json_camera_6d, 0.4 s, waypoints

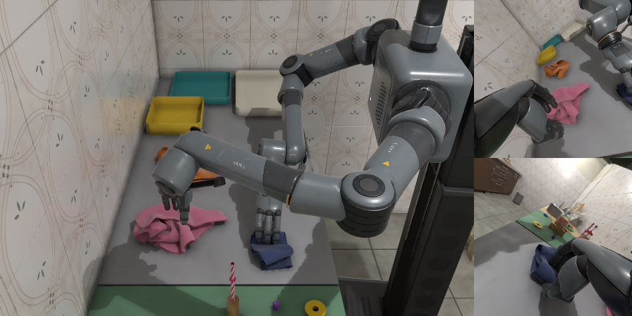R 94 202 1250, -3 94 34, -10 34 -94, 37, tips 17 20 123, 26 74 125, 6 73 125, -15 74 121. L -128 125 1089, 0 81 58, 24 57 -79, 36, tips 17 -21 123, 26 -73 125, 6 -73 125, -15 -73 121. Base. Camera 1734, 0 -82 -58
{"right": {"position": [0.094, 0.202, 1.250], "rotation": [0.994, 0.059, -0.088, -0.103, 0.337, -0.936], "gripper": 0.037, "thumb": [0.017, 0.020, 0.123], "index": [0.026, 0.074, 0.125], "middle": [0.006, 0.073, 0.125], "ring": [-0.015, 0.074, 0.121]}, "left": {"position": [-0.128, 0.125, 1.089], "rotation": [0.970, -0.142, 0.195, 0.241, 0.566, -0.789], "gripper": 0.036, "thumb": [0.017, -0.021, 0.123], "index": [0.026, -0.073, 0.125], "middle": [0.006, -0.073, 0.125], "ring": [-0.015, -0.073, 0.121]}, "base": [0.000, 0.000, 0.000]}

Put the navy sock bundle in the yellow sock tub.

{"right": {"position": [0.092, 0.211, 1.241], "rotation": [0.994, 0.059, -0.088, -0.103, 0.340, -0.935], "gripper": 0.024, "thumb": [0.017, 0.025, 0.123], "index": [0.026, 0.065, 0.125], "middle": [0.006, 0.064, 0.125], "ring": [-0.015, 0.066, 0.121]}, "left": {"position": [-0.128, 0.125, 1.089], "rotation": [0.970, -0.142, 0.195, 0.241, 0.566, -0.788], "gripper": 0.036, "thumb": [0.017, -0.021, 0.123], "index": [0.026, -0.072, 0.125], "middle": [0.006, -0.073, 0.125], "ring": [-0.015, -0.073, 0.121]}, "base": [0.000, 0.000, 0.000]}
